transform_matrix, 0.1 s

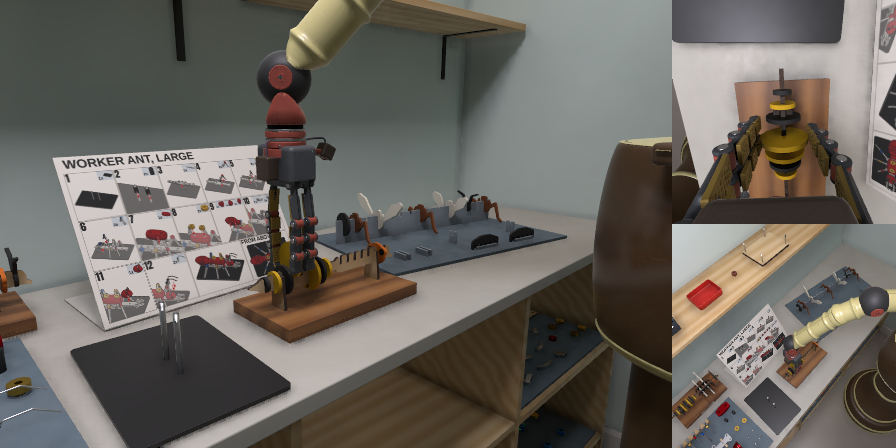R 308 638 110, 0 0 -100, 94 35 0, 58. Base. Camera -431 849 338, 90 -36 -23, -37 -93 0
matrix: -0.351 0.937 0.001 0.308 0.937 0.351 0.002 0.638 0.001 0.002 -1.000 0.110; gripper: 0.058
base: 0.000 0.000 0.000

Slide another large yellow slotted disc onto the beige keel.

matrix: -0.351 0.937 0.001 0.308 0.937 0.351 0.003 0.638 0.002 0.002 -1.000 0.106; gripper: 0.054
